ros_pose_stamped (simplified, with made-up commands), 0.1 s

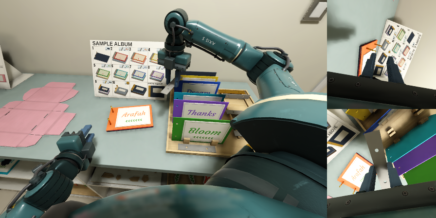R 447 -347 191, 0 1 -100, -91 -42 -1, 27. L 474 2 105, 83 -45 -32, 28 -16 95, 26. Base. Head -36 44. Camera 96 -48 486, 58 -42 -70, -59 -81 0
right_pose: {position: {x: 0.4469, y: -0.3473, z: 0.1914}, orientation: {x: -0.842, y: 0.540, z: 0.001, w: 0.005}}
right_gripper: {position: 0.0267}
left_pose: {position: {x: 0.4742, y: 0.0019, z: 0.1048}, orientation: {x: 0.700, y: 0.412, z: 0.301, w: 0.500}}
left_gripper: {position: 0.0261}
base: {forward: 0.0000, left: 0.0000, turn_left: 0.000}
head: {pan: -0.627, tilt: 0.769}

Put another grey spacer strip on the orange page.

right_pose: {position: {x: 0.4745, y: -0.2993, z: 0.1872}, orientation: {x: -0.881, y: 0.472, z: 0.002, w: 0.007}}
right_gripper: {position: 0.0168}
left_pose: {position: {x: 0.4738, y: 0.0069, z: 0.1106}, orientation: {x: 0.704, y: 0.416, z: 0.293, w: 0.495}}
base: {forward: -0.0003, left: -0.0001, turn_left: 0.000}
